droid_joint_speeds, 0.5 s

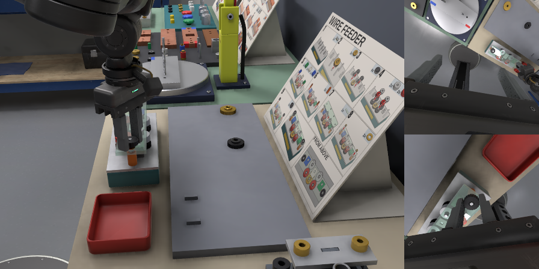R joints 71 62 -91 131 -81 -19 32, 346 -364 99, 0 1 -100, -82 -58 0, 29. L joints 143 -4 -120 95 -50 49 -167, 457 -10 447, 0 0 -100, 0 -100 0, 110. Torso joints 856. Camera 196 -1110 504, 33 82 -47, 93 -38 -2

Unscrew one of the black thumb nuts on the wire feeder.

[-0.01, 0.00, 0.01, 0.00, -0.01, 0.01, -0.58, 0.77, 0.00, 0.00, 0.00, 0.00, 0.00, 0.00, 0.00, 0.00, 0.000]
